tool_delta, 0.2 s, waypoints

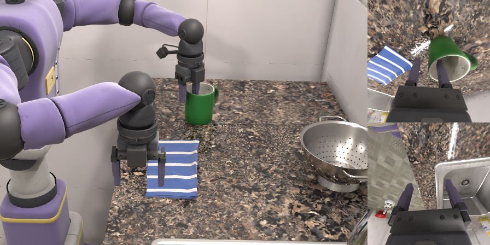R -68 531 704, 0 100 0, 100 0 0, 68. L 28 585 1141, 0 100 0, 75 0 67, 34. Camera 671, 1 50 86, 100 -2 0

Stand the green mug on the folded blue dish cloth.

R500500500 L500500506500500500500
